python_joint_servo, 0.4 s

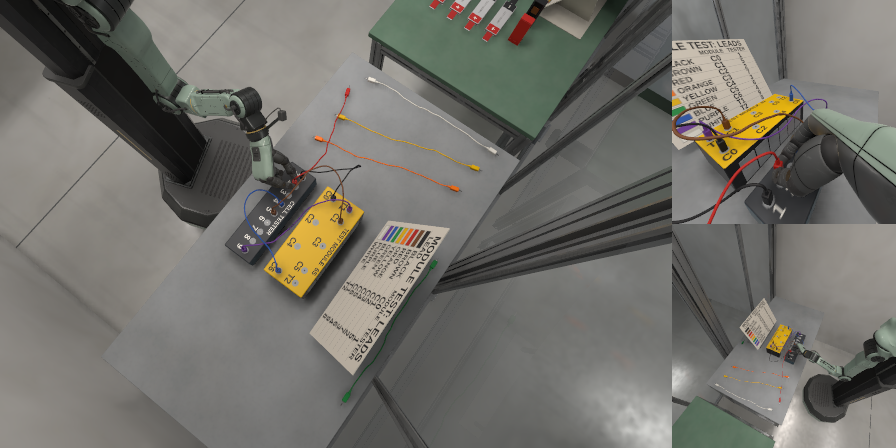R joints 7 -4 130 -33 -85 87, 540 -164 112, 62 -1 -79, -1 -100 0, 1, tips 20 42 149, 21 69 151, 8 55 75, -14 52 67. Torso joints 656. Base. Camera 781 -509 1289, -6 21 -98, 96 29 0
arm.servo_j([0.125, -0.072, 2.269, -0.578, -1.488, 1.519])
arm.gripper.move(0.001)
arm.move_thumb(0.020, 0.042, 0.149)
arm.move_index(0.021, 0.069, 0.151)
arm.move_middle(0.008, 0.055, 0.075)
arm.move_ring(-0.014, 0.052, 0.067)
torso.move(0.656)
base.move(0.000, 0.000, 0.000)

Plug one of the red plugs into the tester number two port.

arm.servo_j([0.128, -0.096, 2.242, -0.578, -1.441, 1.549])
arm.gripper.move(0.000)
arm.move_thumb(0.023, 0.060, 0.143)
arm.move_index(0.024, 0.050, 0.144)
base.move(0.000, 0.000, 0.001)
